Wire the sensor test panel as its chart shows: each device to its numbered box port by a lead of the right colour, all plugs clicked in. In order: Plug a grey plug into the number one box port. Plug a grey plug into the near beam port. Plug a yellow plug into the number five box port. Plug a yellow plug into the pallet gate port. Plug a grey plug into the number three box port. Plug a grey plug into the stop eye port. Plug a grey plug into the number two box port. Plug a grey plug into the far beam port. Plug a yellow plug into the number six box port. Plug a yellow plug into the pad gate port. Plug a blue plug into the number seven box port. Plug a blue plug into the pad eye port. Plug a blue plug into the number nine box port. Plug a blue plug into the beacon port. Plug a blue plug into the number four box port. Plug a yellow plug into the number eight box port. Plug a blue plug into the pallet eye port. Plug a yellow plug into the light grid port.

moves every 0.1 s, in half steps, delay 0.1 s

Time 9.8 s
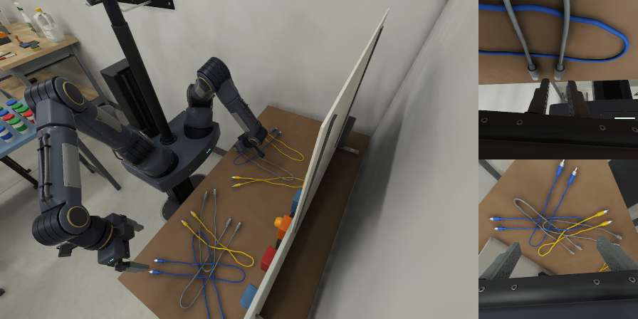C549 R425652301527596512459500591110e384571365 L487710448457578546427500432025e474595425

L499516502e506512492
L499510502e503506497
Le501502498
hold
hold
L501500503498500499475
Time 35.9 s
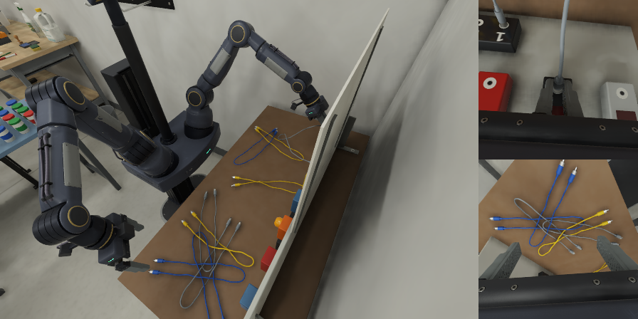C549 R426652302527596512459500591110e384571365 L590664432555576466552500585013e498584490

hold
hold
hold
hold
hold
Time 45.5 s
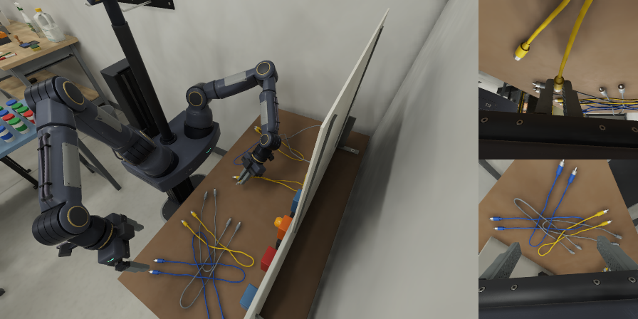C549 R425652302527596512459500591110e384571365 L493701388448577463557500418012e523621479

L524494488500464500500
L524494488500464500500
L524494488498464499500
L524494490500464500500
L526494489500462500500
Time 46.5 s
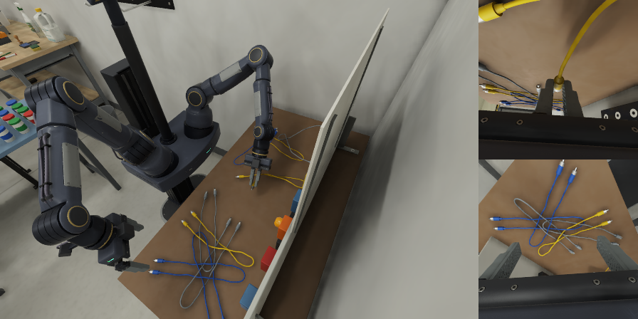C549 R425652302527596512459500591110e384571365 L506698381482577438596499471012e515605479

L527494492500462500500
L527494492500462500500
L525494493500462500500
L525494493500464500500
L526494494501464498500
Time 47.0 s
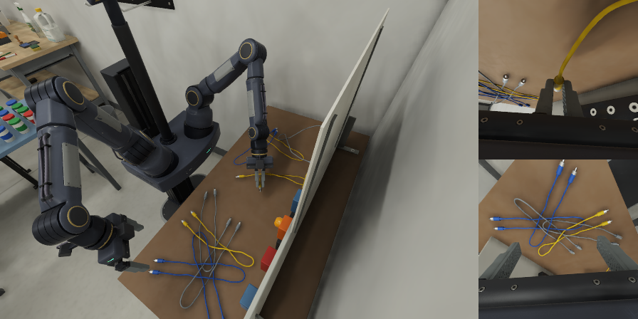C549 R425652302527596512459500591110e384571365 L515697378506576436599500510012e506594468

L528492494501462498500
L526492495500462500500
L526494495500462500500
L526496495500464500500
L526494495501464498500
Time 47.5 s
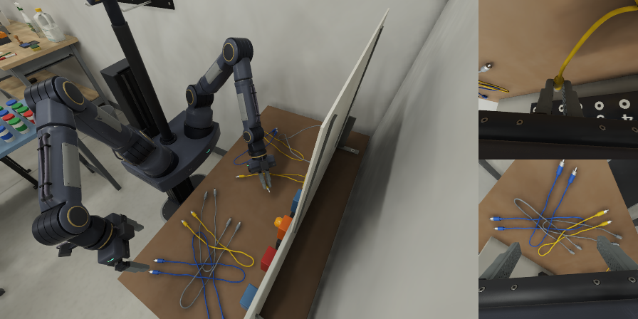C549 R425652302527596512459500591110e384571365 L521696376526577441591500541012e491586453

L525494497501462498500
L525492497500462500500
L525494497500462500500
L524494499500462500500
L527494498501464498500
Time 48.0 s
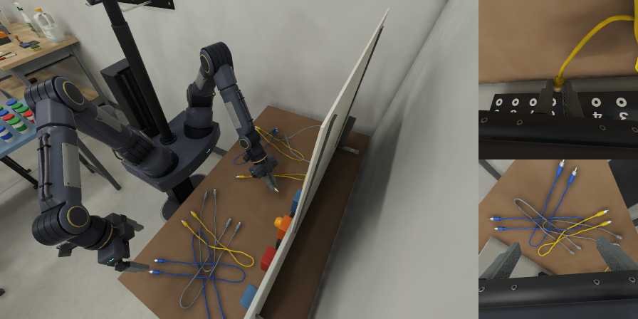C549 R425652301527596512459500591110e384571365 L529694375547577456568500573012e472585435

L530496495501466498500
L534498490500468500500
L542500483500480500500
L547502474501492498500
L544504477
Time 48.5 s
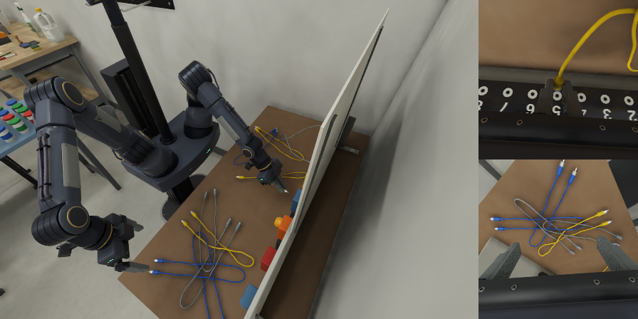C549 R425652301527596512459500591110e384571365 L541694370555577467553499585012e459595420

L530502484
L516498494
hold
hold
L499498502
hold
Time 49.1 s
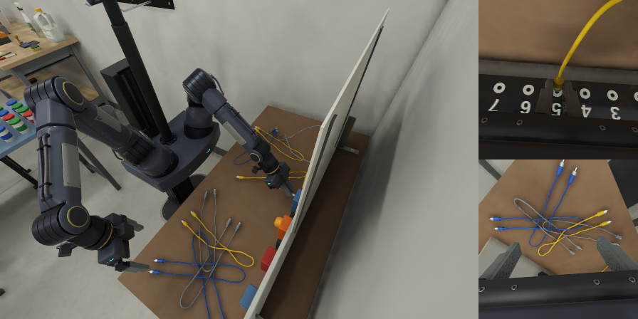C549 R425652302527596512459500591110e384571365 L544695368555576466553499585012e461598418

L502500501
L508500497499498502500
L513500495499496502500
L513500495
L513498495
L513498495498500499500
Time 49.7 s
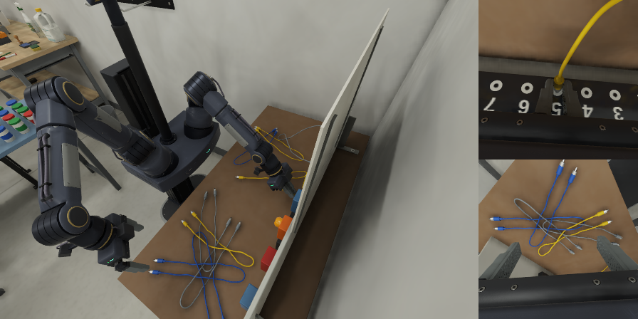C549 R425652301527596512459500591110e384571365 L547695366555577467551500586012e462600417

L516498492
L520498489
L522498489
L519498491
L513498495
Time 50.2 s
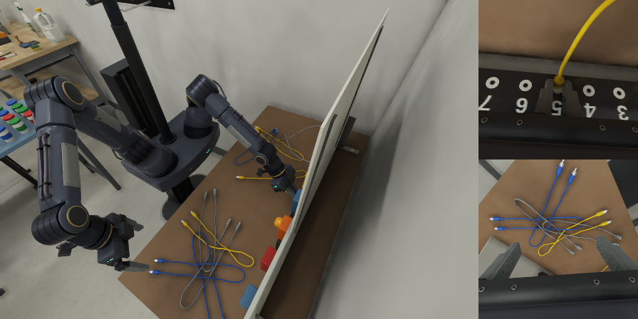C549 R425652302527596512459500591110e384571365 L549695365554578468552500586012e464602416

L508498497
L503498499
L499498502
L497498503
L496496505
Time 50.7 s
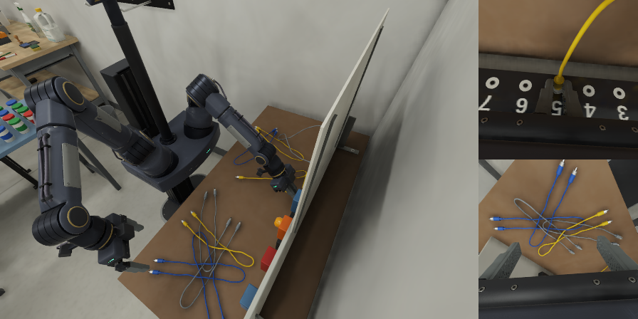C549 R426652301527596512459500591110e384571365 L549695365555577467551500586012e464601416

hold
hold
L497496503500500500513
hold
hold
hold
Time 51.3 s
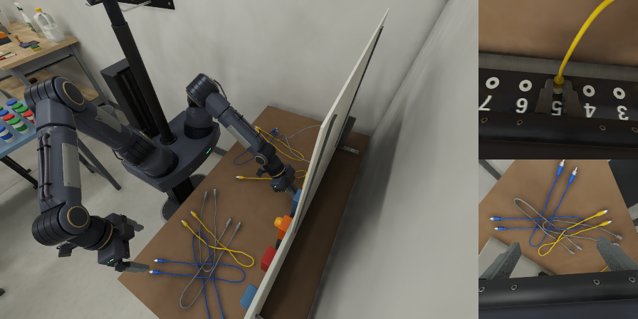C549 R425652301527596512459500591110e384571365 L548695365555577467552500586023e463601416

L496496505
L486486512
L469472522
L444462535
L429458546500504500500
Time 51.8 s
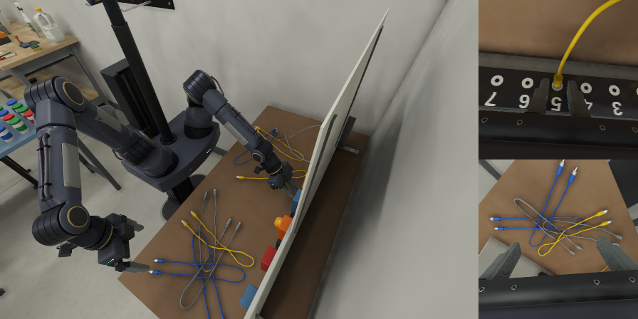C549 R425652301527596512459500591110e384571365 L541690369555576467552500586025e458594420

L430468544500514500500
L440482536499526502500
L462496523499532502500
L475502513500536500500
L479504509500538500500
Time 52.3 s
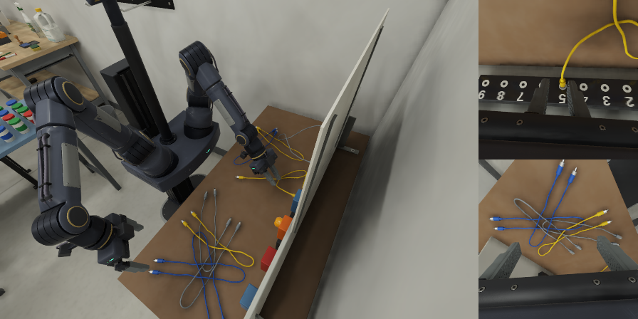C549 R425652302527596512459500591110e384571365 L528685377547576456568501573025e466580440

L479504509500538500500
L478504511500540500500
L478502511500540500500
L478504511500538500500
L478504511499538502500
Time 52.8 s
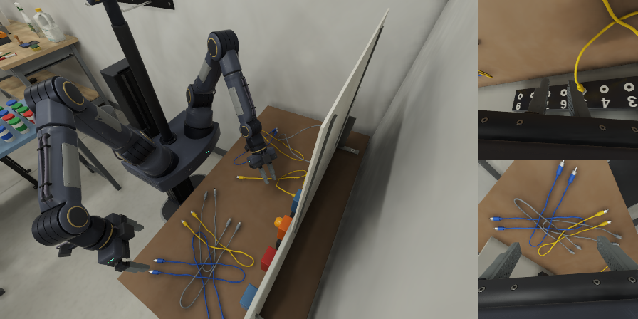C549 R425652302527596512459500591110e384571365 L522687379528577442590500544025e487581458

L478504512499538502500
L479504513500538500500
L478504512500538500500
L478504512499538502500
L478504512497538501500
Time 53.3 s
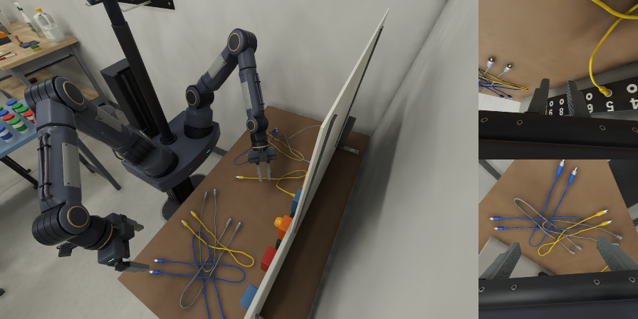C549 R425652302527596512459500591110e384571365 L516688382506577436600500509025e503589475

L477506514498538499500
L477504514500538500500
L477504514500538500500
L477506514499538502500
L476506516499538502500
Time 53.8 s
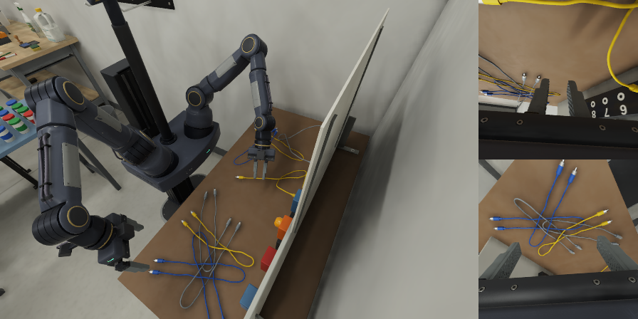C549 R425652302527596512459500591110e384571365 L510690385483577438596500473025e513600485

L479504515500538500500
L479504515500538500500
L476506516500536500500e514524497
L478506517500538500500
L478504517500538500500
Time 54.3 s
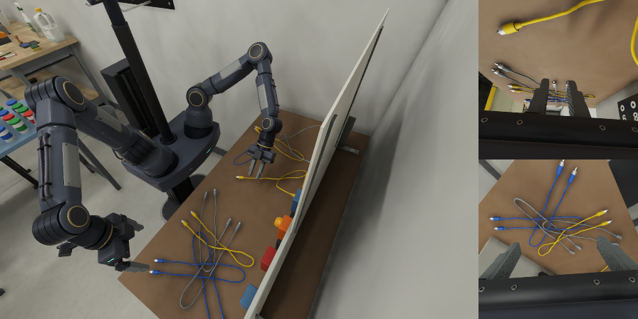C549 R425652302527596512459500591110e384571365 L504692389462577448581500441025e517608487

L478504517500538500500
L480504518500538500500
L480506518500538500500
L480504518500536500500
L480504518500538500500
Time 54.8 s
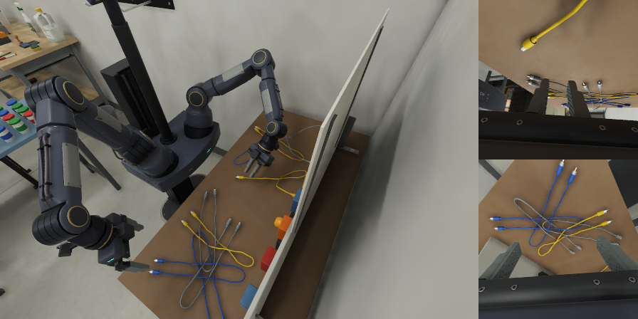C549 R425652302527596512459500591110e384571365 L498693394445577467551500414025e520614483

L479504519500538500500
L481506520501538498500
L481506520501538498500
L482504518500538500500
L482504518500538500500
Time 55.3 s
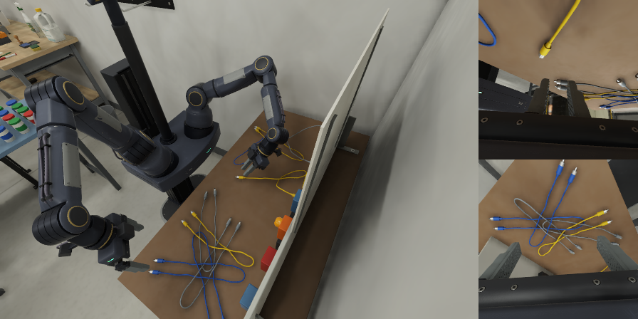C549 R425652302527596512459500591110e384571365 L493695399437577489517500401025e522618477

L483504519500536500500
L483506519500534500500
L487510516500530500500
L491518511500520500500
L495522507500512500500
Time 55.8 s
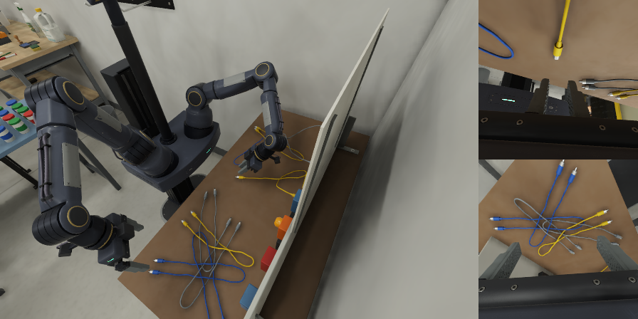C549 R425652302527596512459500591110e384571365 L490698403436577507488500401025e522622471

L497514503
hold
hold
L500516504
L500534504
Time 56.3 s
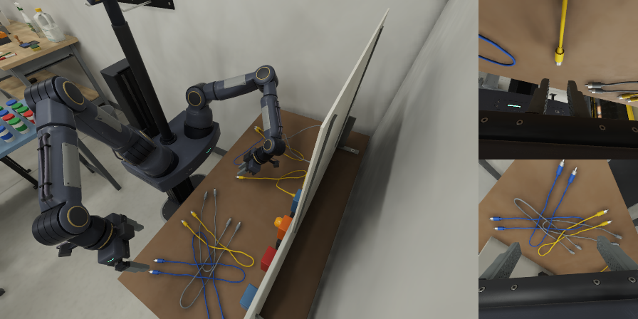C549 R425652302527596512459500591110e384571365 L490701403437577509485500401025e523624469

L501542503
L499538502
L498532504
L499522502
L499512502
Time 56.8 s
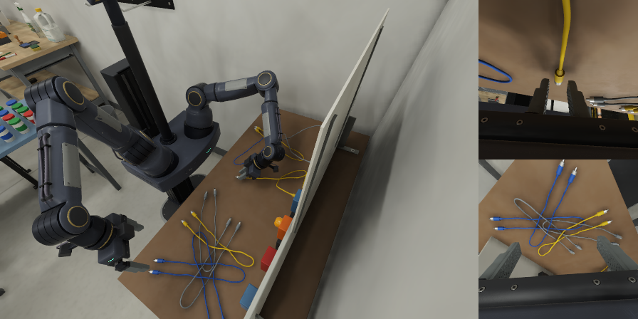C549 R425652302527596512459500591110e384571365 L490711403436577509486500401025e524629468

L499506502
hold
hold
L499498502500500500475
hold
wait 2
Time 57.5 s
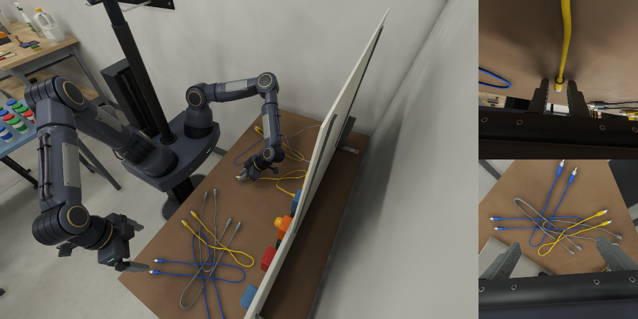C549 R425652302527596512459500591110e384571365 L490712404436577509486500401025e524630468

hold
hold
hold
hold
Le497492492
Le489472480
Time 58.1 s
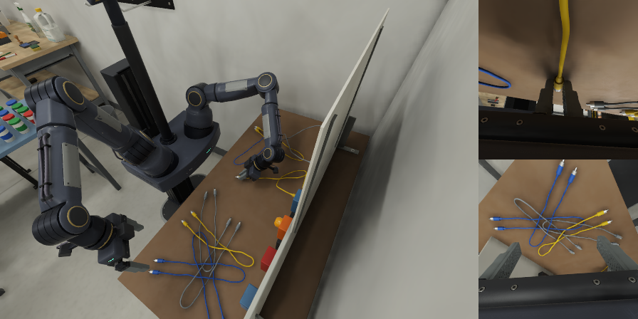C549 R425652302527596512459500591110e384571365 L490712404436577509485500401013e524629467

Le482456471
Le477452467
Le476458464
Le474460463
Le472464463
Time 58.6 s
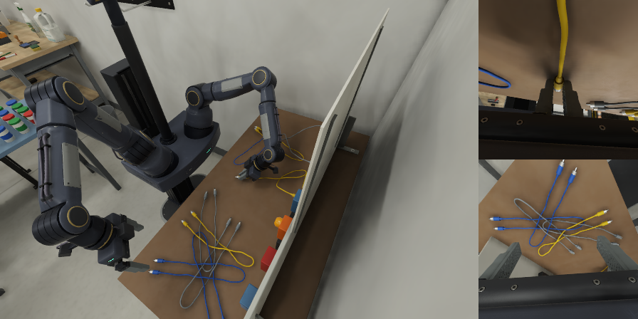C549 R425652302527596512459500591110e384570365 L490712403436577509486500401013e518617458

L499486502e476468475
L499468502
L500442504500496500500
L501418509500490500500
L502412516500482500500
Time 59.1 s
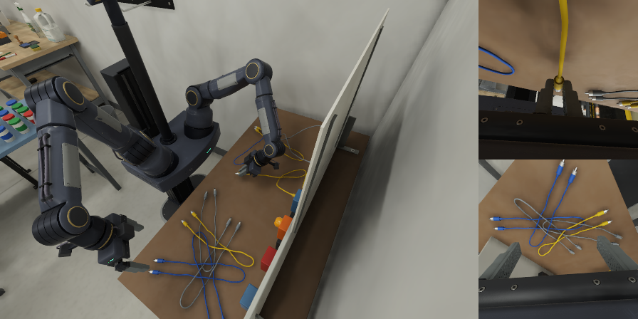C549 R425652302527596512459500591110e384571365 L490700404436577506489500401013e512606460

L506418522500472500500
L509426525499464502500
L509430525499462502500
L509432525500462500500
L508432527502464501500
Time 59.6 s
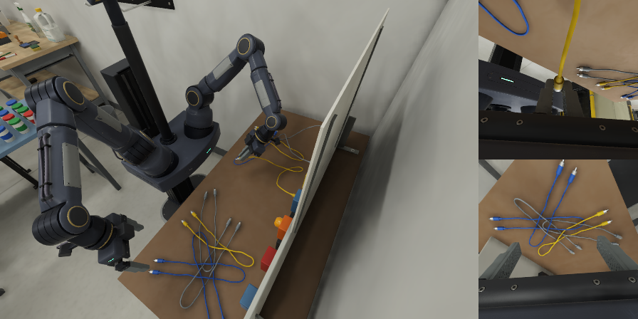C549 R425652302527596512459500591110e384571365 L492679410438577485522499402013e504590478

L509432525499464502500
L511432526499462502500
L511434526500462500500
L513432527500464500500
L513434527499464502500
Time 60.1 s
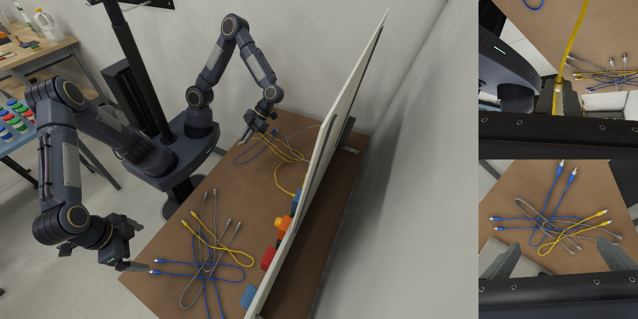C549 R425652302527596512459500591110e384571365 L496661417447577465554499416013e488578494

L512432529499462502500
L510432528500464500500
L511432526500464500500
L513434527500462500500
L515434528500464500500
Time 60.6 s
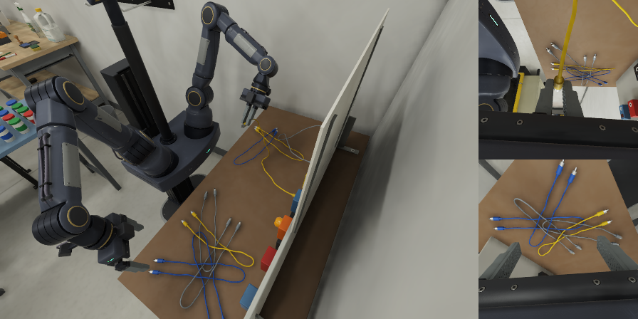C549 R425652302527596512459500591110e384571365 L499643424462577448581499441013e468570505

L514432530500464500500
L512432529499464502500
L514432530500462500500
L514434530500462500500
L514434530500464500500
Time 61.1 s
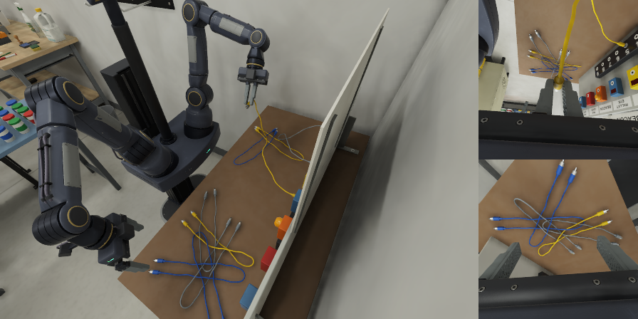C549 R425652302527596512459500591110e385571364 L504622432485576437597500477013e448568511

L516432530500464500500
L519442527500462500500
L524458521500462500500
L534480512500464500500
L545504501500462500500
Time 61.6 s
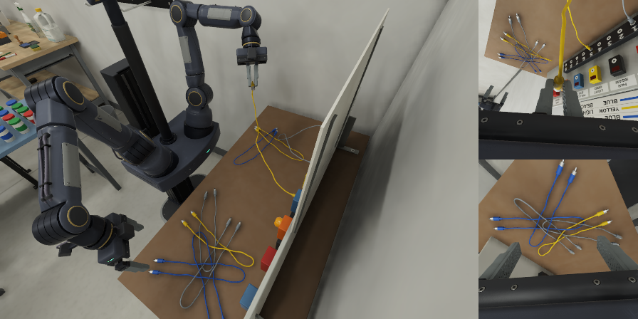C549 R425652302527596512459500591110e384571364 L510611437506577436600500509013e438569512

L556530491500462500500
L563554483500462500500
L568570476498464499500
L572576473499464497500
L573578474501462498500
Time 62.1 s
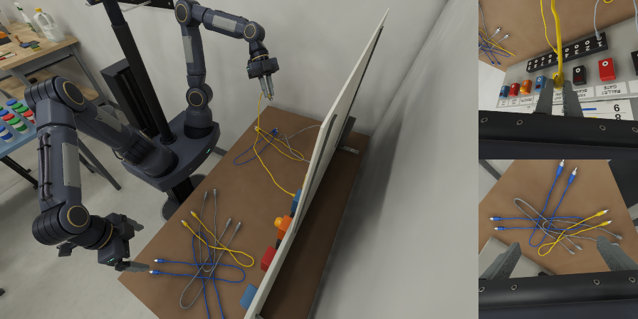C549 R425652302527596512459500591110e384571365 L528626432527576441591500542013e448568510

L573580474500462500500
L571578475500464500500
L569578474501464498500
L570578473501464498500
L570578473499464497500
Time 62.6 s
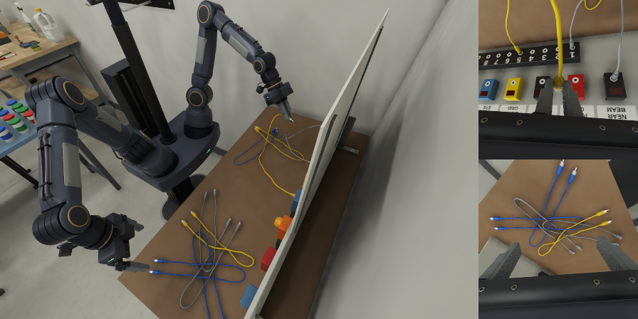C549 R426652302527596512459500591110e384571365 L550650424547577456568500573013e473572504

L565572473499468497500
L563564472500472500500
L561546473500480500500
L557524472501490498500
L547510474501496498500
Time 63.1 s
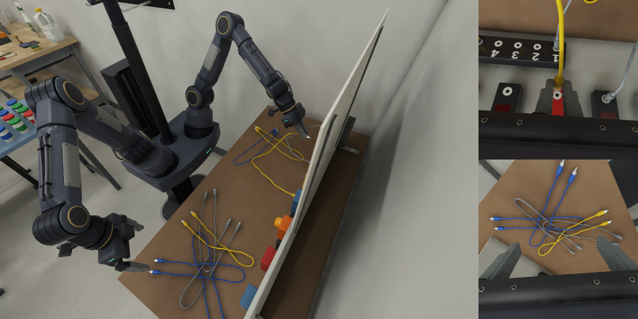C549 R425652302527596512459500591110e384571365 L566663416554576465553501585013e489578487

L536502480
L522500489
L509498495
hold
L499498502
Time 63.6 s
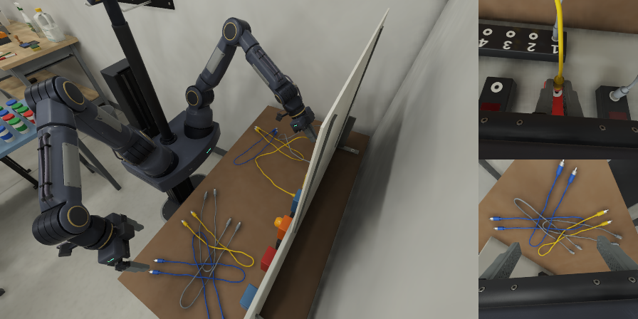C549 R425652302527596512459500591110e384571365 L571663413555576466553500585013e493580484

hold
L503500499
L510500496500498500500
L514500493
L514500493
L511500494
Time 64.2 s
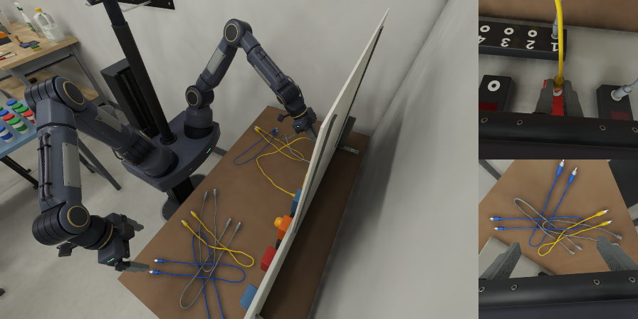C549 R425652302527596512459500591110e384571365 L574663411555576466552500585013e495582483

L514498493
L516498492
L520498489
L520498489
hold
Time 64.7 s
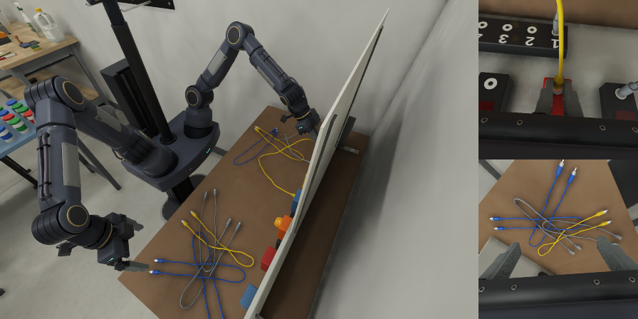C549 R425652302527596512459500591110e384571365 L576664410554577467552500585013e498584481

L510498498
L504498500
L499496502
L496496505
L493496506
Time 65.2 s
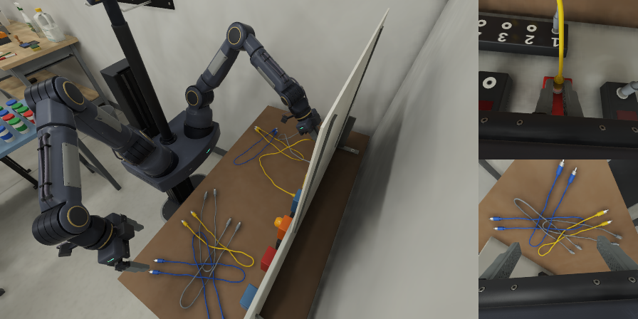C549 R426652302527596512459500591110e384571364 L576664410555577467552500585013e497583482

hold
hold
L494496504500498500512
hold
hold
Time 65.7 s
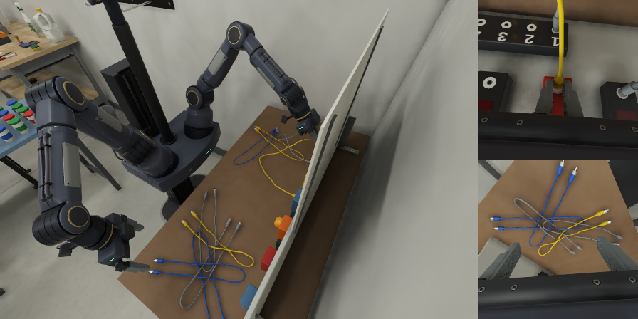C549 R426652302527596512459500591110e384571365 L576664410555576467552500586013e496583481

hold
hold
hold
R501502498500500500460 L499498502
R506514492499502502460 L493482506
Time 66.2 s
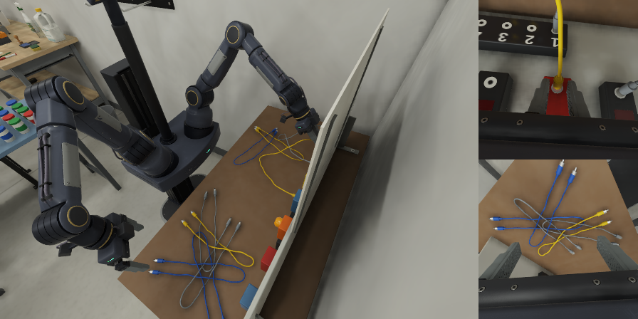C549 R425652302527596512459500591110e385571364 L575663410555576467552500586025e496582482

R514530482498506504460 L482468512
R521550470498510506460 L458462528
R527566461498514506460 L436462545502502501500
R532576455498516506460 L433468563503510503500
R533578453497516507460 L443480576503518508500
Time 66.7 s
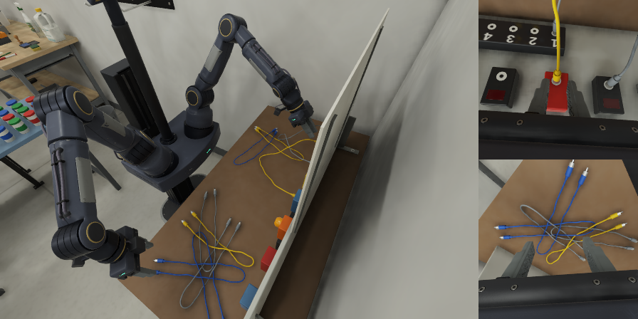C549 R431665294524597509467499594056e396576354 L565655417555577466553499585025e485575492

R537582453497516507467 L460490587506526511500
R535580452497516507500 L474496589509532510500
R536578450497516507500 L478500589509534510500
R535578452497516507500 L478500590509534510500
R531576457497514507500e557562461 L480498591509534510500
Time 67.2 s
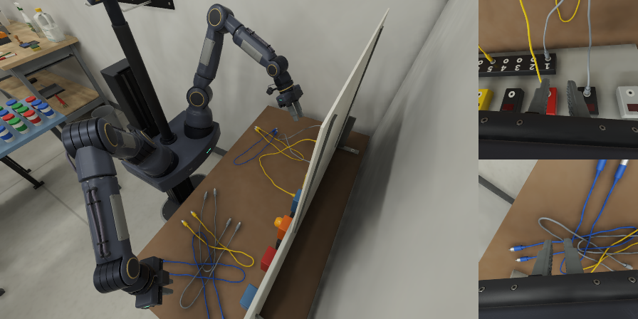C549 R442691278516599504483499599016e412591339 L555653443536584459576500565025e474574508

R525568465496512505500e550558469 L480498589511534509500
R517552479497508503500 L481498592512534507500
R506534490497504501500 L481498594512534507500
R502514496 L481498594512532507500
L481500594513532505500
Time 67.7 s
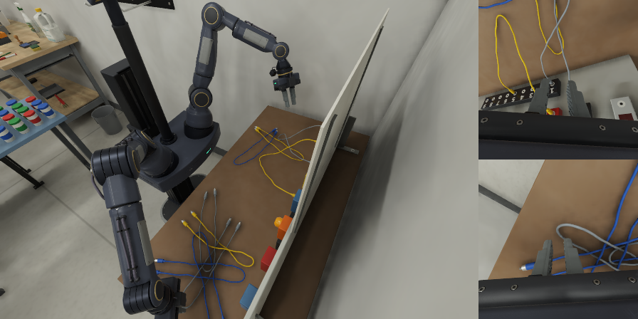C549 R446703273513599502490500599016e419601334 L550653468517590461592500538025e469573511

L481500594513532505500
L481500594513532505500
L484500586512530503500
L485500578510528502500
L488500560508520501500
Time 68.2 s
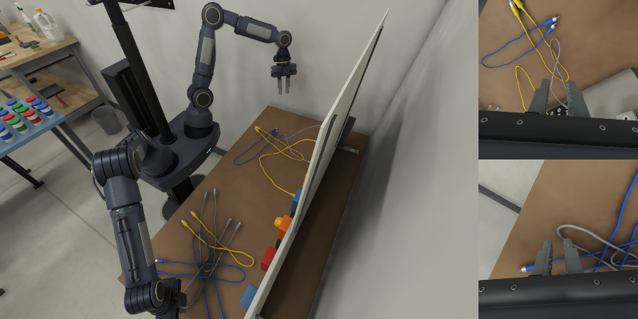C549 R446703273514599501490500599016e419601334 L546653492503595468600500510025e469574513

L493498538506512500500
L495498517504506500500
hold
hold
hold
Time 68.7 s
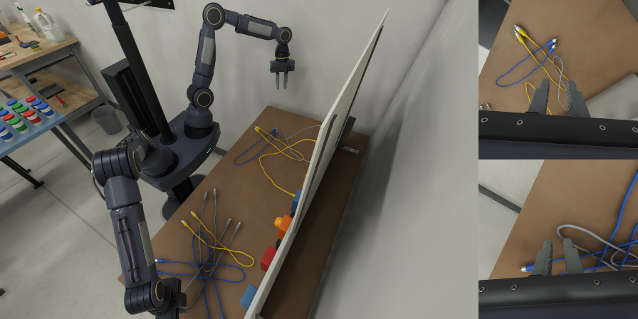C549 R446703273514599501490500599016e419601334 L545653497501596471600500504025e469574513

hold
hold
R498500499
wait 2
R497500501
R499510502
R500524504500502500500
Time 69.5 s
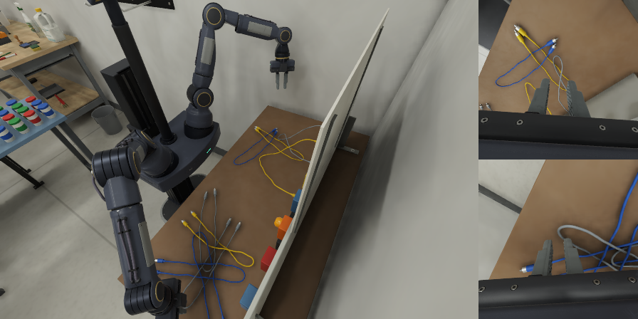C549 R446704272514599501490500599016e419602334 L545653497501596471600500504025e469574513

R500534506
R498536504
R497528501
R497520501
R499512502
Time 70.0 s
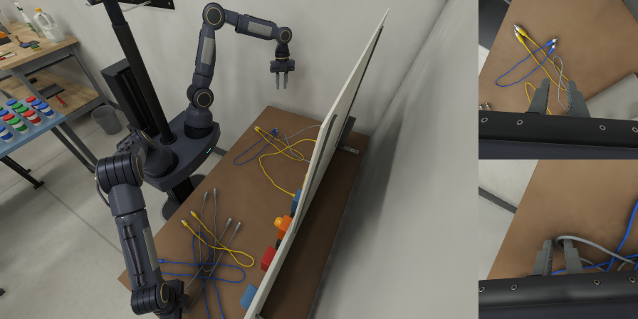C549 R446712273513599501490500600016e421606331 L545653497501596471600500504025e469574513

hold
hold
R497498501501500498484
hold
hold
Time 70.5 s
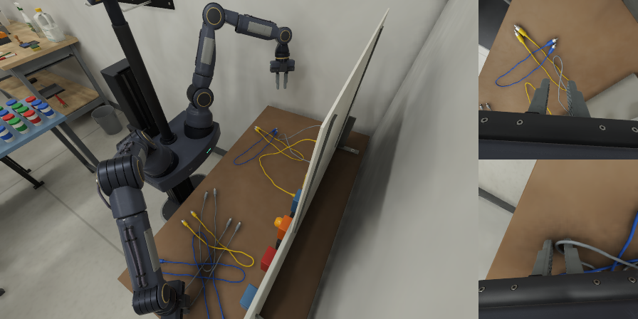C549 R446714273514599502490500600016e420606331 L545653497501596471600500504025e469574513

hold
hold
hold
hold
hold
